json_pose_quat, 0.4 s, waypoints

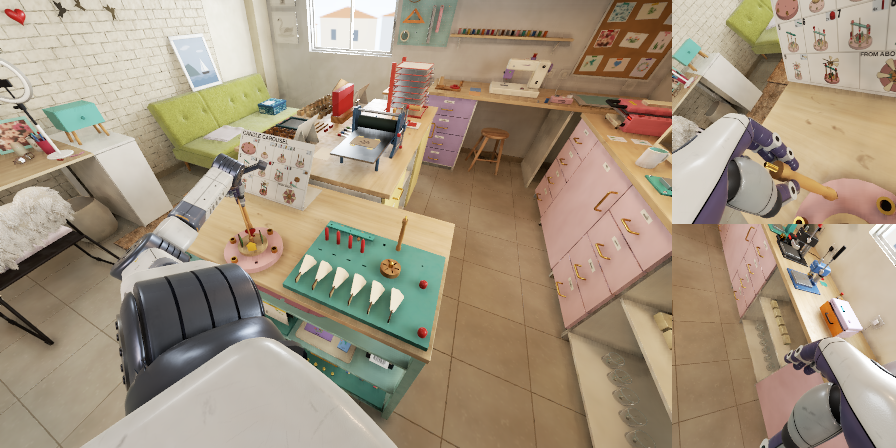R 514 -137 423, 0 0 -100, 96 -29 0, 96, tips 15 -12 123, 21 106 124, 4 106 125, -13 107 122, -28 104 102. L 288 841 182, 2 3 -100, -13 -99 -3, 6, tips 15 -34 124, 24 -56 126, 6 -55 125, -10 -41 61, -21 -40 55. Head 51 42. Camera 103 65 719, 47 58 -67, 77 -63 0
{"right": {"position": [0.514, -0.137, 0.423], "rotation": [0.001, 0.805, 0.594, 0.001], "gripper": 0.096, "thumb": [0.015, -0.012, 0.123], "index": [0.021, 0.106, 0.124], "middle": [0.004, 0.106, 0.125], "ring": [-0.013, 0.107, 0.122], "little": [-0.028, 0.104, 0.102]}, "left": {"position": [0.288, 0.841, 0.182], "rotation": [0.016, -0.998, 0.063, -0.010], "gripper": 0.006, "thumb": [0.015, -0.034, 0.124], "index": [0.024, -0.056, 0.126], "middle": [0.006, -0.055, 0.125], "ring": [-0.010, -0.041, 0.061], "little": [-0.021, -0.040, 0.055]}, "head": [0.886, 0.733]}

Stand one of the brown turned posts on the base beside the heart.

{"right": {"position": [0.515, -0.136, 0.423], "rotation": [0.001, 0.802, 0.597, 0.001]}, "left": {"position": [0.287, 0.841, 0.179], "gripper": 0.000, "thumb": [0.016, -0.038, 0.123], "index": [0.023, -0.054, 0.125], "middle": [0.006, -0.054, 0.124]}, "head": [0.870, 0.734]}
